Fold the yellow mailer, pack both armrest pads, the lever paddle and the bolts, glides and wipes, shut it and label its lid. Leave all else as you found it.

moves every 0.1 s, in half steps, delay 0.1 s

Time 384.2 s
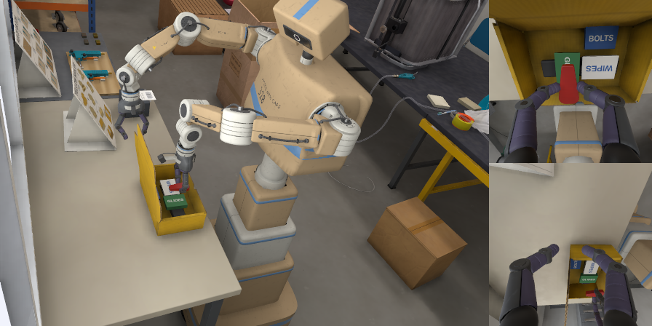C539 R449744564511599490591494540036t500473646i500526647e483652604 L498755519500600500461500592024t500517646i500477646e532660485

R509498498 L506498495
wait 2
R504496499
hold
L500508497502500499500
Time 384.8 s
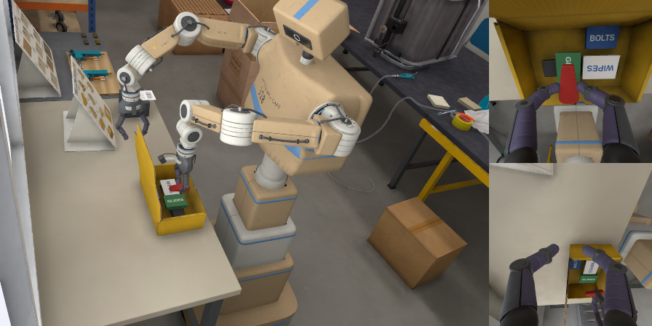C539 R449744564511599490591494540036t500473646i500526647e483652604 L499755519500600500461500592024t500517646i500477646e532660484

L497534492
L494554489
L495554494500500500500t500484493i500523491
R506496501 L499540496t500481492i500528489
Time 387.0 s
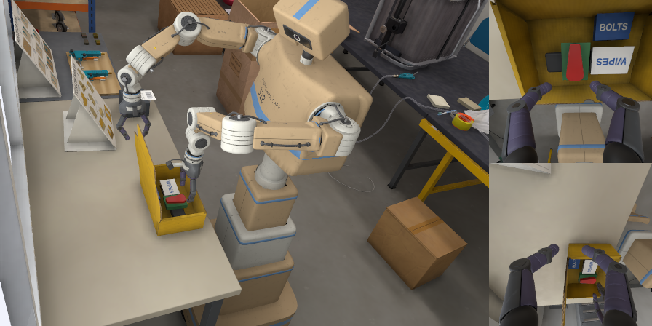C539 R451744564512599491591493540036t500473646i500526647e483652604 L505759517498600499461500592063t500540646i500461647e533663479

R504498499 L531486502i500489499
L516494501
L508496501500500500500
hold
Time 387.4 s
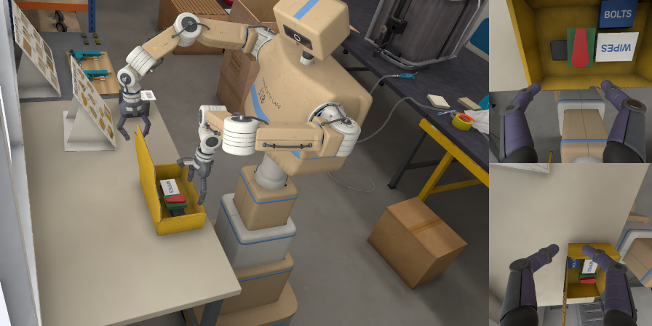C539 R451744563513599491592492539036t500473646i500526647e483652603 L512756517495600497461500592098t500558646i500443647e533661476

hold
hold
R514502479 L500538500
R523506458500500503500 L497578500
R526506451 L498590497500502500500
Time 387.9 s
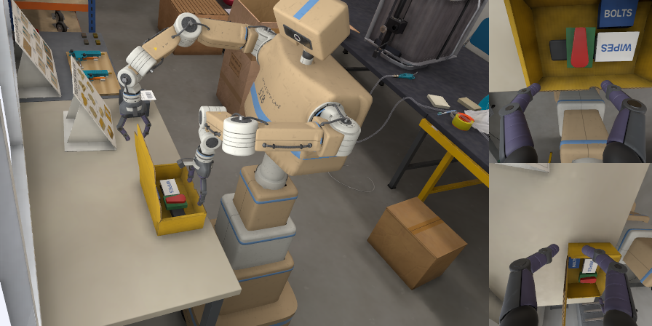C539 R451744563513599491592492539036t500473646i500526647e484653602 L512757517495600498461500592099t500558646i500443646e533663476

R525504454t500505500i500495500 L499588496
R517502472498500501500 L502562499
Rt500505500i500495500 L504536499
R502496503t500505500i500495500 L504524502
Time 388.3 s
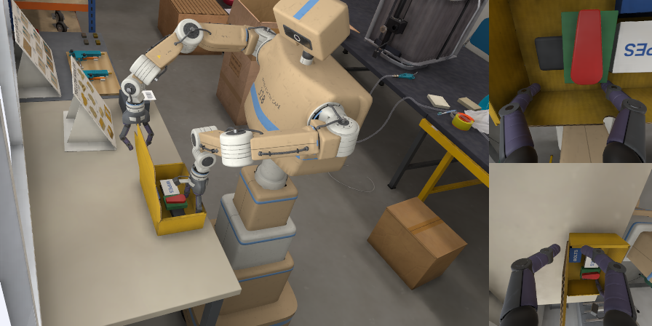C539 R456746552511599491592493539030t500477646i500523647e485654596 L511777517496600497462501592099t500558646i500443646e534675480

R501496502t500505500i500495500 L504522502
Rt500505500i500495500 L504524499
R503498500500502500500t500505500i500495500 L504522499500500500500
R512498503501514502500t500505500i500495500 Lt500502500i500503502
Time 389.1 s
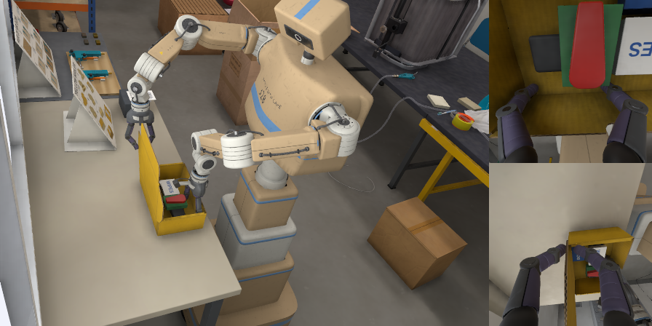C539 R459746553507599488597496523010t500486647i500512647e483654602 L511779517495600498462500592100t500557645i500440645e535677481

R525496496498534504500i500495500 Lt500504501i500506503
R525496496498534504500i500495500
R526494495495534504500t500507498i500496498 Li500506503
R526494491495532504500t500517493i500484491 Li500506503
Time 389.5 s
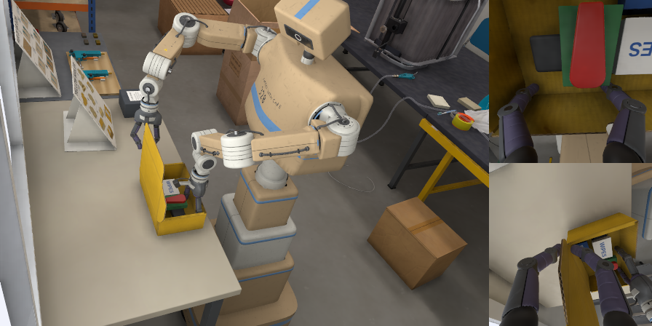C539 R463746553500599486600500496009t500481647i500507647e481656609 L511779517495600498462500592100t500557646i500441646e535677480

R524496489495532504500t500527486i500471480 Lt500504500i500507503
R525496486494534502500t500531482i500467474
R526494485494530505500t500523488i500476483 Lt500499500i500507501
R544496472492514513500t500507498i500492496 Lt500494500i500512501
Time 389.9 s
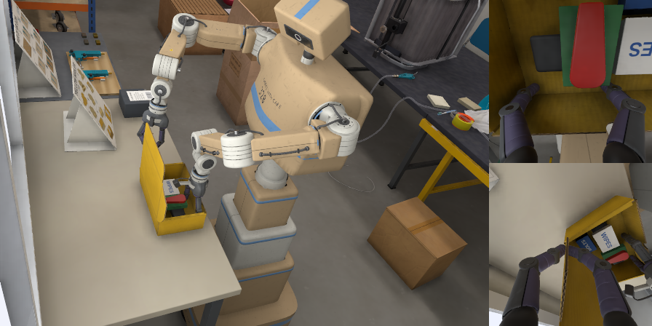C539 R467746552493598483596502474000t500487646i500500643e481658613 L511779517495600498462500592100t500557646i500441647e535677481

R560500457491496522500t500498501i500502501 Lt500490501i500518501
R559502448494484525500t500496500i500504500 Li500518502
R543504448495480524500t500502499i500501500 Lt500494501i500515502
R527508450498476521500t500504498i500501499e513500450 Lt500496501i500511502
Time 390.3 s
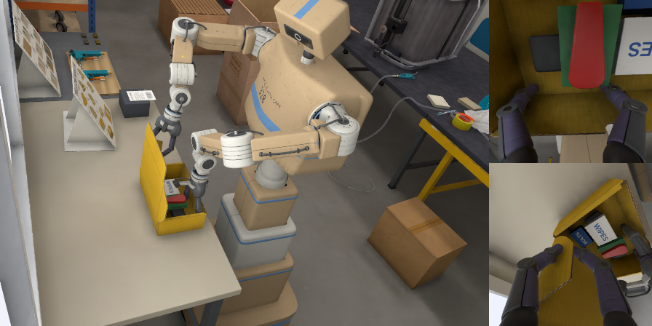C539 R476746545478595478593514467009t500478648i500504644e482660608 L511779517495600498462500592100t500556646i500440645e535677480

R517508450500470520500t500503497i500511500e514500452 Lt500498501i500509502
R501508462504472522500t500486498i500525502e511504464 Lt500500501i500507502e500512513
R492508473504472519500t500471498i500534503 Li500506502
R482508479508472517500t500470498 Lt500500501i500504502
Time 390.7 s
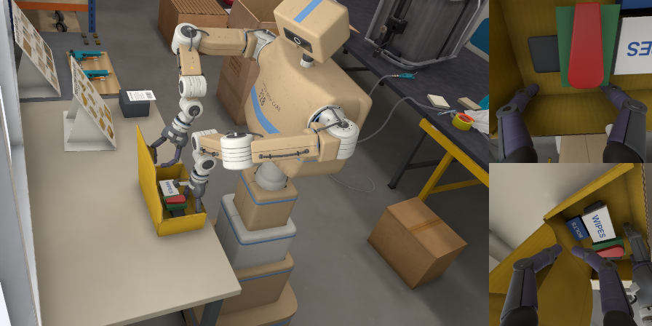C539 R479748535468591474595529485020t500476646i500513645e484660598 L511779517495600498461500592098t500556646i500441645e534677480

R478510484508474514500t500476498
R483502488504484509500t500485498i500507500 Li500503502
Rt500491499
Rt500494500
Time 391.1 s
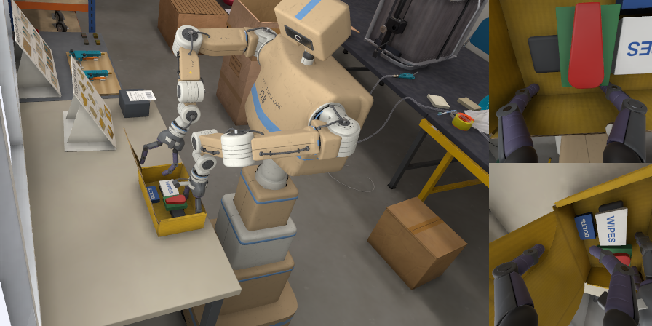C539 R475750532464589473592538503073t500449644i500539647e486661595 L511779517494600498461500592098t500556646i500441645e535676481

Rt500496501 Lt500501501
Rt500498502
Rt500499502 Lt500502500
Rt500501502
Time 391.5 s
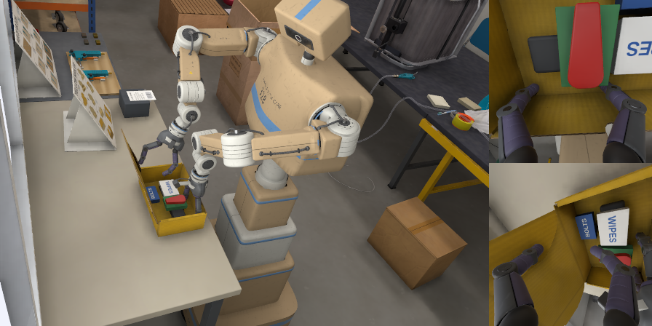C539 R475750531463589472592539503075t500448645i500540647e486661595 L511779517494600498461500592098t500556646i500441645e535676481

Rt500501501
R500500500t500502501
Rt500503500
Rt500503500
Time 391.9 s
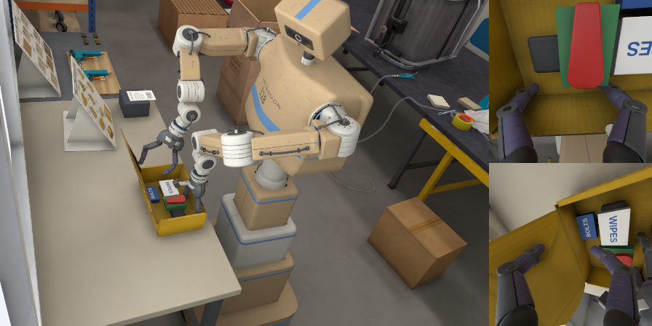C539 R474750531463589472592539503073t500450646i500540647e486661595 L511779517494600498461500592098t500556645i500441645e534676481

Rt500503500
R508498507502498496500
R530492533506492488500t500501500
R542488559511488482500 L508514501
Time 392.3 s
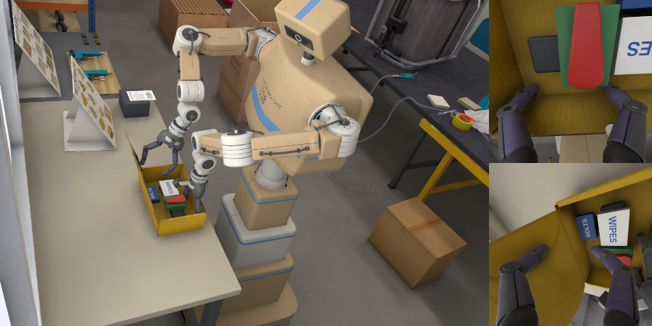C539 R475750532463589472592539503069t500455646i500540647e485660596 L511779517494600498461500592098t500556645i500441645e534676481

R527486572516482478500 L508476501
R505486576518478477500 L510430503
R488486577516476475500 L503396500t500501500i500499500
R480488570514474479500t500502500 L504396495500500500500i500499500
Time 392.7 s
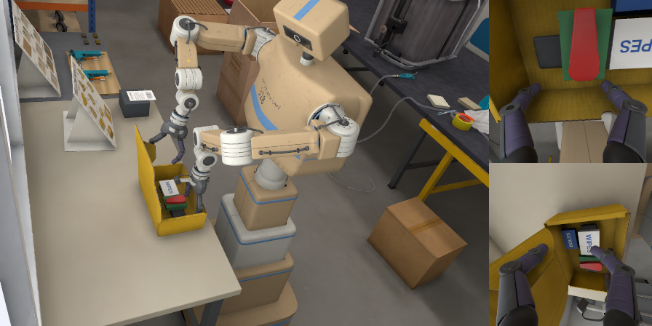C539 R480748546480596478595524519068t500456646i500541647e482656608 L512772517495600498461500592097t500558646i500444647e534672479

R489492548512470486500t500503500 L505414486500492497500
R502496523510468493500e501486502 L508436474502482496500
R516500508507466500500 L512456459502474496500
R527502500505464504500 L516472448502468496500
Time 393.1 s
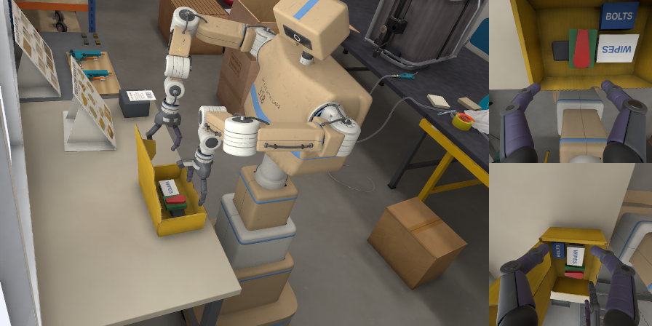C539 R477746557495599484590511541066t500458646i500541647e481653616 L512754515495600498455499590099t500558646i500443647e534659472

R532502496505466504500 L519478446504464495500
R534502495505466504500 L518480447505464496500
R532502493505464504500 L518480447505464496500e527478452
R530502493505464504500 L516482448504466495500e524470459
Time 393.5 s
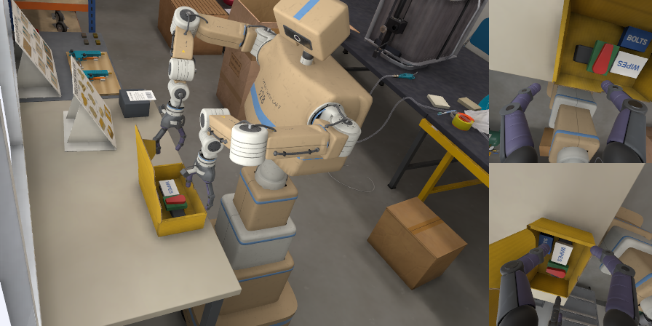C539 R483747556496599486576511564065t500458646i500541647e481652613 L515749503498600501434498575099t500558646i500443647e539657460

R530502493505464504500 L514480449504466495500
R528504491504464505500 L513480450504464495500
R526504488504466505500 L510484453504466495500
R525504486505464504500t500497500i500504500 L504486452504464495500t500498500
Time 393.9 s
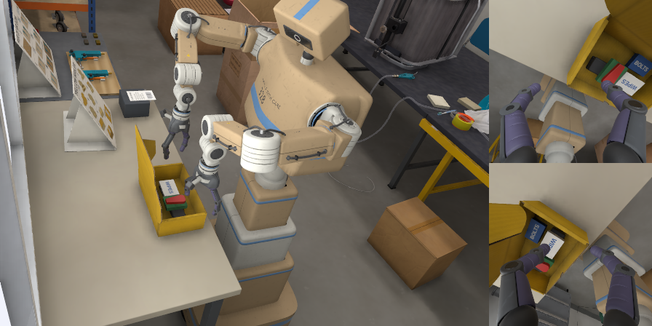C539 R489748554497599489555511583065t500458646i500541647e482651607 L518745492501600504416499555099t500558646i500443647e545652451

R524506485505464504500 L496488455505464496500t500493501i500509501
R522506483504466505500t500495500i500506500 L489492458503466498500t500494500i500504500
R520506483502466503500t500496500 L480496460502466496500i500504499
R517506482504466502500t500495500i500505500 L475496464504466495500t500492500i500508499
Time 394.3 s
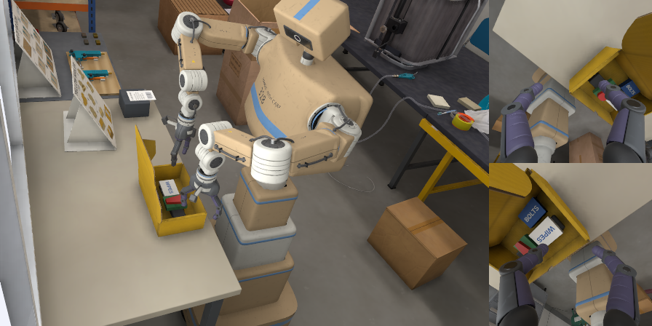C539 R494750551496600492530509595072t500455646i500544647e484651600 L517743482502600507405500530089t500553646i500448647e551652443

R517508480505464504500t500496500i500504500 L468498467505464496500i500504500
R517508480504464505500t500495500i500506500 L462502469503464498500t500492500i500510500
R519508478504464505500e520496460 L456504468503466498500t500494500i500505500
R517508480504464505500t500495500i500505500 L456502468503466498500t500494500i500511500
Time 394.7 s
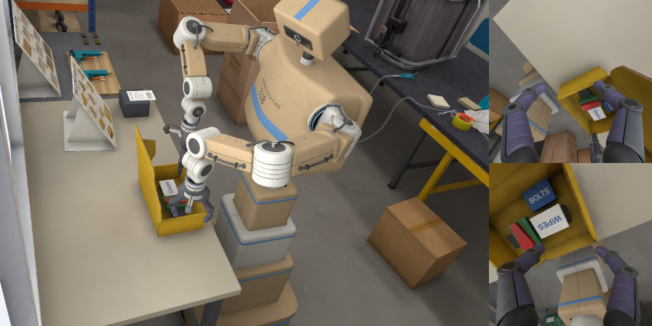C539 R497752546496600494503506600083t500450646i500549647e487651592 L509743474503599512400503503075t500545646i500453647e551653443

R517506480504466505500 L459502468500466497500t500495500i500511500
R516504481504468505500t500495500i500505500 L461504472500466497500t500489500i500512500
R515504484502470503500 L464502475503468498500t500488500i500512500
R513504488502472503500 L467500480502474499500t500490500i500505500
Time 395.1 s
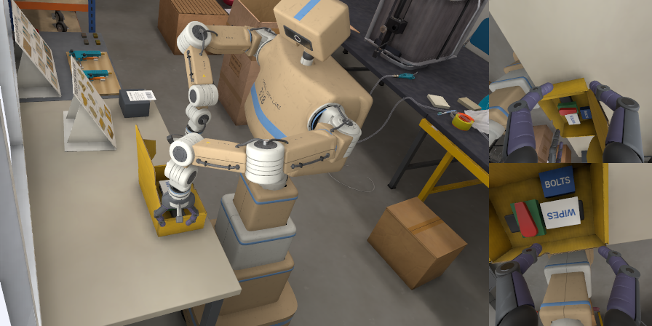C539 R500754541494600496479503598092t500445646i500554647e492651584 L500744467503599514402506481059t500539646i500464647e547656448

R510502493501480502500 L478500487500482500500i500505500
R505500496500490500500 L490500493500490500500t500494499i500509498
L497498500t500489497i500518495
L500496503t500501500i500500501
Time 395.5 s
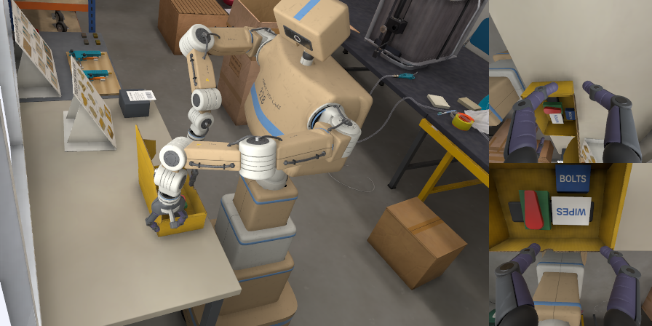C539 R502755538493600497462500592098t500442646i500557647e494651580 L493745463502599517407508464037t500527646i500473646e543658452

Lt500504501i500495502
hold
hold
Li500498500
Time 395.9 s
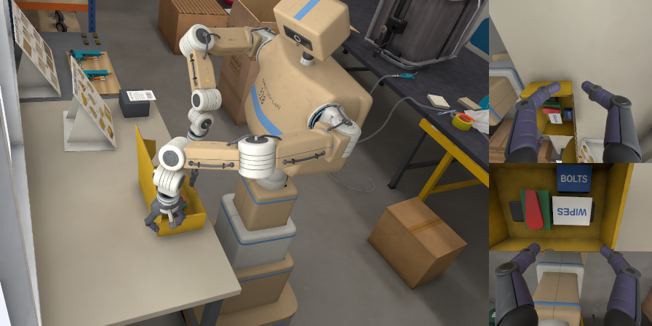C539 R502755538493600497462501592098t500442646i500557647e494651580 L493745462502599517407508463035t500527646i500475647e543658453

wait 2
R501498504 L505496506
R499498506 L503496508
L503496508500498500500
R500498503
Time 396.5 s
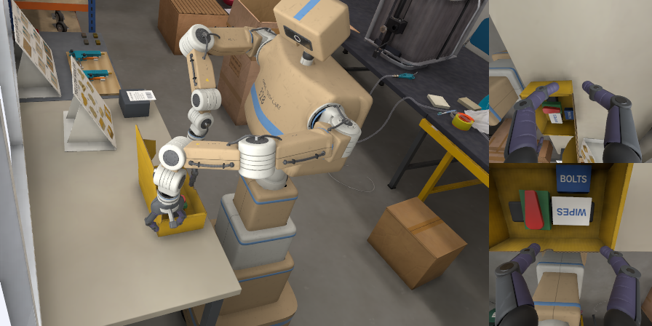C539 R502755538493600497462501592098t500442646i500557647e494651581 L493745463502599517407508463037t500527646i500474647e543658453

hold
L504498502
R501516502501498502500 L500500510
R498554501501496502500e500560493 L493502530500498500500
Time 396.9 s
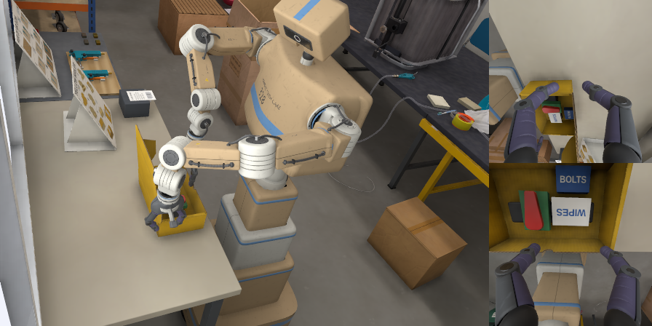C539 R502755538493600497462501592098t500442646i500557647e494651581 L493745463502599517408508463037t500527646i500474647e543658453

R498582501500496500500e496594505 L486504545502496499500
R498590504500496500500e502606509 L483506550
R499574506498496501500e508586507 L486504541499498498500t500495500i500506500
R504552505e508556507 L494500522
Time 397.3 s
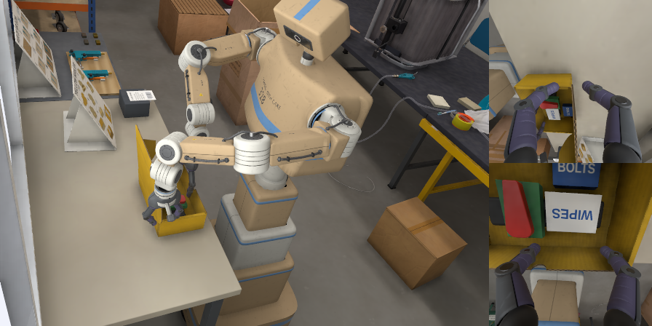C539 R501771538493600498459500591098t500442646i500557647e494668580 L489746471502598518408509461037t500527646i500474647e540659459

R502530503e507532502 L500494507500498500500t500495500
R502524503e505526504 L505496504t500495500i500506500
R502522503e506524501 Lt500495500i500506500
Rt500499500e506520501 Lt500495500i500506500
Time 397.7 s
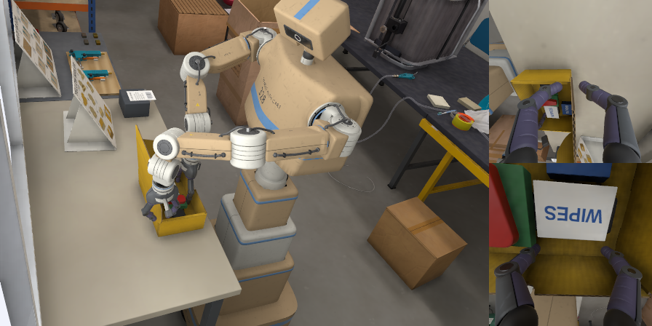C539 R502778538493600497458500591098t500443646i500558646e496676581 L488746474503598517409510460026t500522646i500479647e538660462

Rt500498500 L504498505500494500500t500495500i500506500
Ri500498501 L512496509498480501500t500495500i500506500
L520494513497470502500t500495500i500506500
Rt500498501i500497502 L521494514495466504500t500499500i500506500
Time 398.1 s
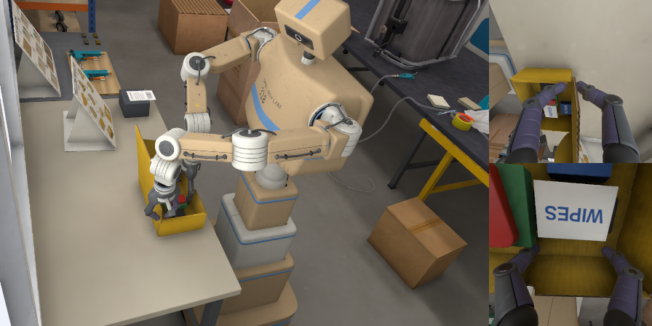C539 R502779538493600497458500591099t500443645i500559645e496676582 L489747475501599517412509454012t500515646i500487647e539660459

L519494516498466504500i500506500e521496464
L517494520498464504500t500500499i500506499e517494472
Rt500497501 L514494522498466504500t500490496i500509495
Ri500496503 L512494523499466506500t500479491i500522487
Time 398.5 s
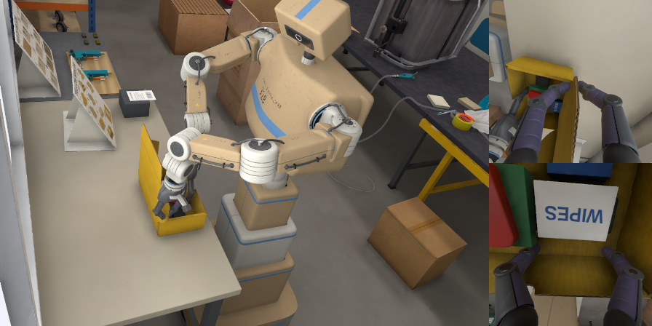C539 R502778538493600496458500591099t500443646i500559646e495676582 L493746477494599514427505432007t500517647i500493647e544660451

L511494522499466506500t500469484i500532477
L508494524501466504500t500469482i500533475
Ri500496502 L506494528502468506500i500533475
Rt500496500i500495502 L506494528502466506500t500470482
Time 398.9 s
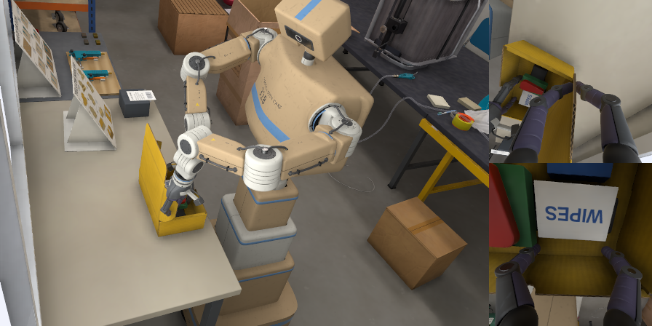C539 R502778538493600497458500591099t500443646i500559646e495676582 L495746481487599510447501415000t500512646i500499644e547662447

L507494540498474511500t500482492i500520488
L508494561493494518500t500498499i500502499
Ri500495502 L505496576488510521500t500502500i500498500
Rt500496500 L496500575486518521500t500502499i500496500
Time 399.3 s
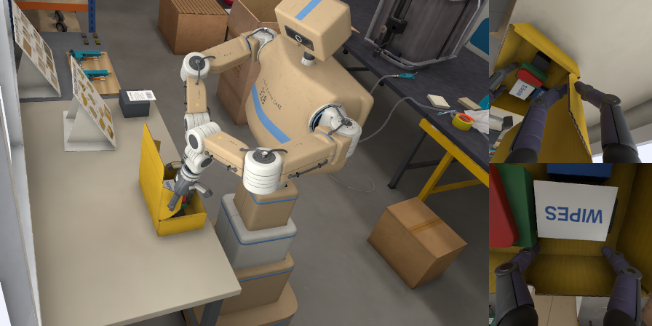C539 R502778538493600497458500591099t500443646i500559647e495676582 L496746488477597505463496407000t500514647i500499644e547664448

L488504564484524519500t500496498i500500499
R504522505500498500500i500494502 L478506551485528516500t500493498i500500499
R505522506t500500501i500495502 L476508538485528514500t500500497i500485500
Rt500506501i500488502 L476510531486530511500t500512496i500466500
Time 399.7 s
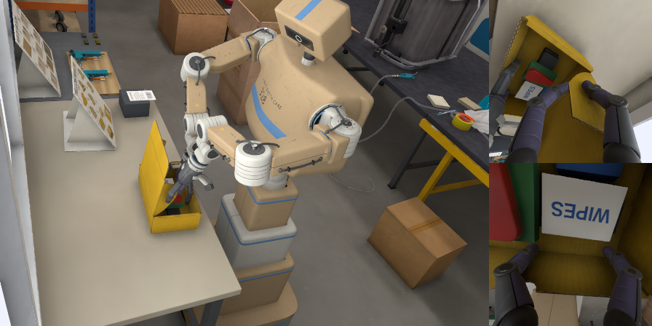C539 R501778538492600497460500591104t500440646i500561646e495676582 L494747498464593497453479415016t500527648i500495645e541665456

Rt500513501i500478502 L475510516482532509500t500521496i500460499
Rt500522500i500467500 L473510500482530506500t500523498i500475501
Rt500524501i500464500 L476506495488524504500t500516498i500490501
Ri500465500 L486502498494512502500t500511499i500500501
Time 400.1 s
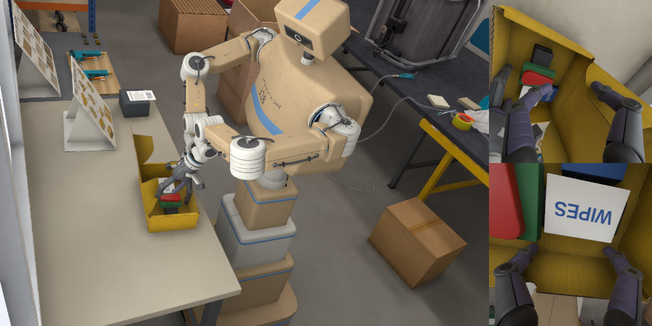C539 R500778538493600497460500592103t500441646i500561646e495677582 L488750502457590495437467429068t500544644i500459645e539667461

Rt500516501i500474501 L494498499t500507500
Rt500510500i500486501 Lt500504500
Rt500505500i500493501 L515494504500504497500t500502501e502492493
Rt500502501i500498502 L548486504503508490500t500500501e508484481
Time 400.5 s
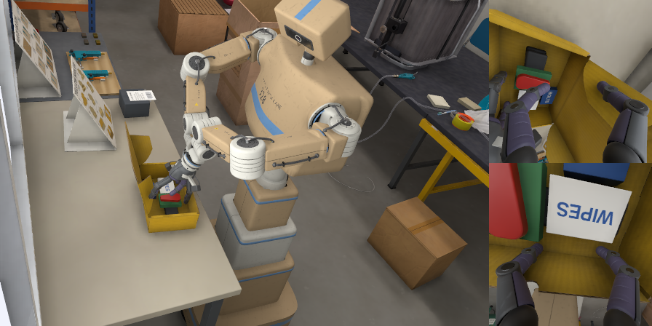C539 R501778538493600497459500591086t500447646i500550646e495676582 L486750501456590495434464434076t500551644i500459646e539667461

Rt500500501i500501502 L566482498505512484500t500498502e516482471
Rt500499501i500502502 L564484482506516478500t500496502e523478458
Rt500498500i500504501 L551486464505520476500t500495501e530480450
Rt500497500i500505501 L543490450505520476500t500495501
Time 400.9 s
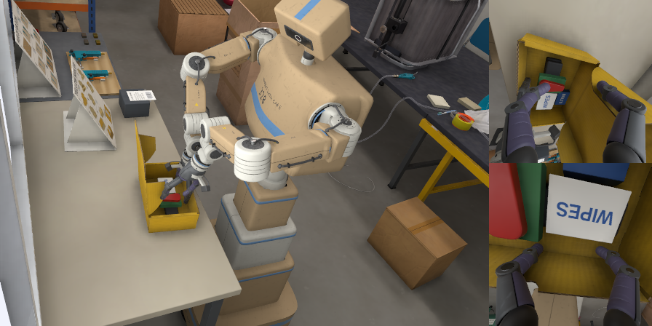C539 R501778538493600497459500591085t500447646i500549646e495676582 L498748500465594501426473439075t500550646i500459646e542662455

L532490443505520476500t500496500
Ri500506501 L524490439506522478500t500495500
Rt500496500 L517492452505518484500
L509496478501508492500
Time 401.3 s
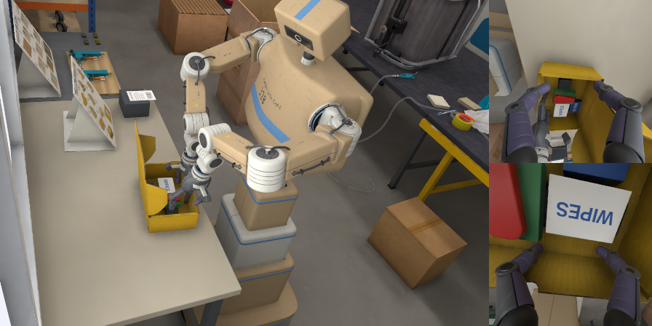C539 R501778538493600497459500591085t500447646i500549646e495676582 L505746488482598509413489451069t500544646i500459646e550659444

Ri500506501 L502496496500502497500
hold
Ri500507501
R509502506 L502478499
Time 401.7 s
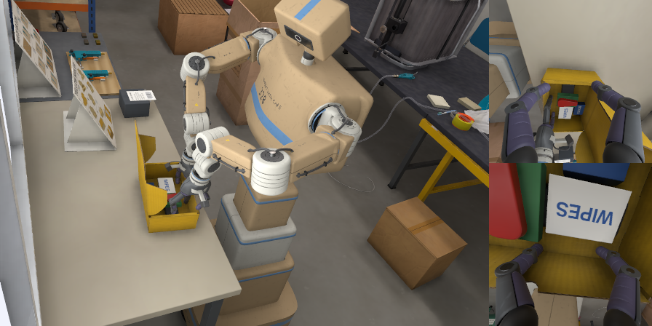C539 R501778538493600497459500591085t500447646i500549645e495676582 L506746485486598511411493455067t500542646i500459646e551659442

R508458507 L500434490501500502500
R505414504 L498402487504502502500e519432488
R504394502t500498500i500503500 L497392490504502502500e519418496
R501404504500502500500 L489398498504502502500e513420508
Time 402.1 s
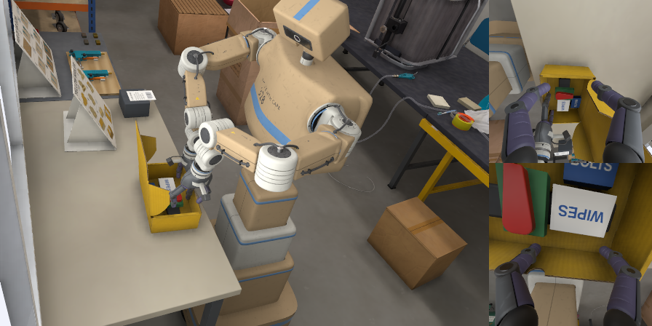C539 R501772538493600497458500591095t500444646i500555647e493670583 L506737483485598512411492455067t500542646i500459646e554651440

R492422513500510497500 L472404509e500432523
R484442525499520496500 L456408518506500501500e485446536
R474464539499528496500 L449420528506500501500e479452546
R470474547501534494500 L441428534504502502500e472452559
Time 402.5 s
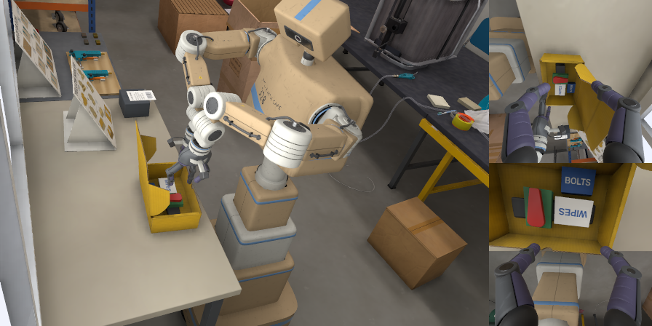C539 R500753541494600496465501594098t500442646i500557647e489659588 L500712483484597516411492455067t500542646i500459646e555635444

R470480547500536493500 L434442539504502502500e463466568
R468482544498534494500 L428464544505502504500t500495500i500505500
R468484544498534494500 L419490548
R469484546498534494500 L419506548502500503500t500495500i500505500
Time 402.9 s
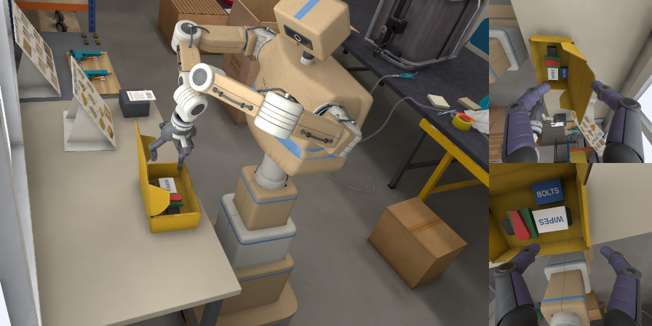C539 R494749549497600497488503599098t500442646i500557647e484657600 L487701490483597519410493456066t500542646i500459646e548628458

R469484546498536494500e488488554 L423510548504500505500t500495500i500505500
R470484543498536494500e490484550 L442508539t500495500i500505500
R470482540498536494500e493488550 L464504525501500504500i500505499
R468482534499534496500e496482541 L484502512t500487497i500519496
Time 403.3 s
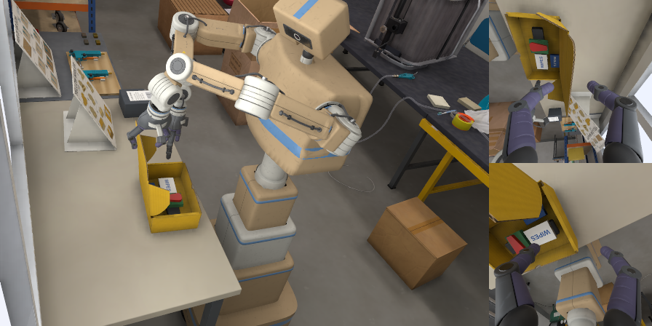C539 R485745560501600495518505598098t500442646i500557647e481655612 L468702502482596522410493457052t500534646i500466646e538632479

R466480528499534496500e498480534 L495500504t500495499i500506499
R462478519498536494500t500496500i500504500e499486526 Lt500502500i500497501
R461480512498536494500
R456478505498536494500t500494500i500507500
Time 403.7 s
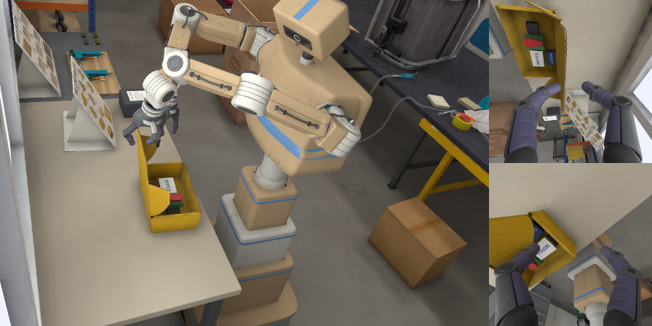C539 R477741566503600492544506590100t500441646i500558647e481651621 L465702504481596522410492457037t500528645i500475645e536634485

R455478496498534494500
R455476494499534496500t500494500i500506500 L506498498
R455476494499536496500
R454478492499536496500t500494500i500506500
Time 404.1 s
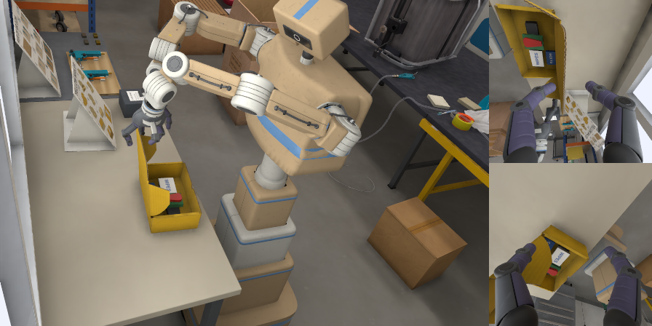C539 R468738567505599490564504577112t500435646i500564647e481650621 L465702504481596522410492457047t500532646i500468646e536634484

R454480495499534496500
R456480495498534497500t500494500i500506500
R461480494498530497500e504490472
R468482494498524497500e504490472
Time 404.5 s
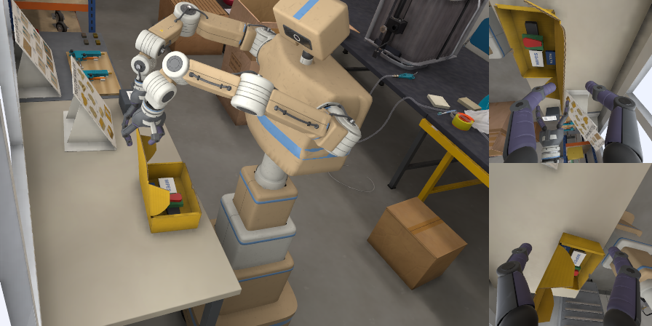C539 R456733566507599487584502554126t500428646i500572647e481649618 L465702503481596522410492457048t500532646i500468646e536634485

R479488496499514498500e503494478
R492492499500508500500
hold
hold
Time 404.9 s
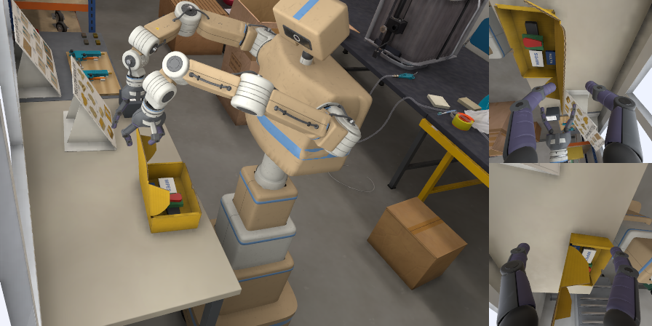C539 R450731565507599485590500543126t500425646i500574647e482647614 L465702503481596522410492457048t500532646i500468646e536634485

R504498499
hold
hold
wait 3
R506496498 L510500497
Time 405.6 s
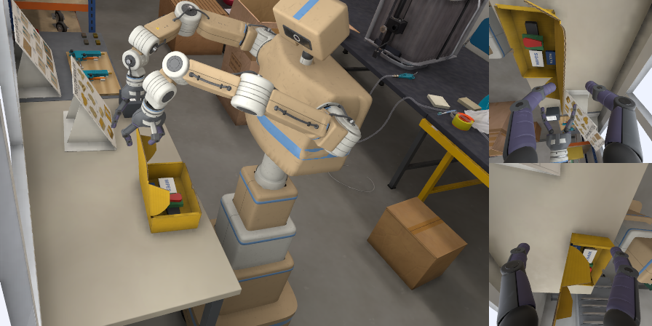C539 R450731565507599485591500542126t500425646i500574647e482647614 L465702503481596522410492457048t500532646i500468646e536634485

R508496497
hold
hold
hold
R530504510501486502500 L532500463502490499500
